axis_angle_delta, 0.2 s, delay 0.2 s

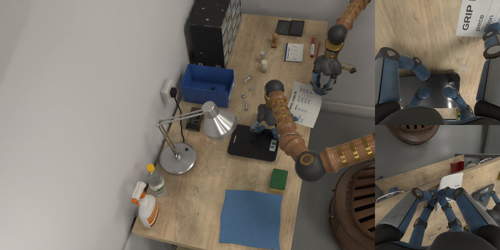R 470 -148 85, 10 36 -93, 83 48 28, 2, tips 0 -10 178, 13 2 178, 1 11 178, -11 0 178. L 667 65 11, 5 4 -100, -79 -61 -6, 152, tips 0 137 165, 34 0 132, 0 -35 132, -34 0 132. Camera 495 1227 1710, 26 -53 -81, -95 -28 -13

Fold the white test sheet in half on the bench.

right position: 2.7 1.7 1.6; rotation: -0.95 0.22 0.22 14.5; gripper: 0.0; thumb: 0.0 0.6 -0.3; index: -0.9 -0.2 -0.5; middle: -0.1 -0.9 -0.5; ring: 1.1 0.0 -0.6
left position: -0.2 1.4 -0.3; rotation: 0.10 -0.16 0.98 7.3; gripper: 13.7; thumb: 0.0 -0.5 0.3; index: 0.0 0.0 0.0; middle: 0.0 0.0 0.0; ring: 0.0 0.0 0.0
